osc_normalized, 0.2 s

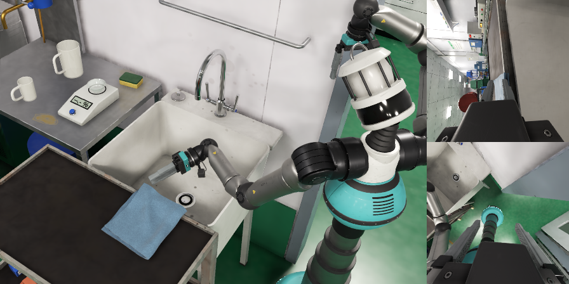R 334 -61 1287, 0 0 -100, 0 -100 0, 80. L 335 581 921, -27 93 -24, 19 -20 -96, 19. Camera -708 677 2072, 70 -21 -68, -24 -97 4

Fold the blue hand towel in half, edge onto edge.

[0.000, 0.000, 0.000, 0.000, 0.000, 0.000, -1.00, -0.011, -0.010, 0.101, -0.094, -0.091, -0.003, 0.37]
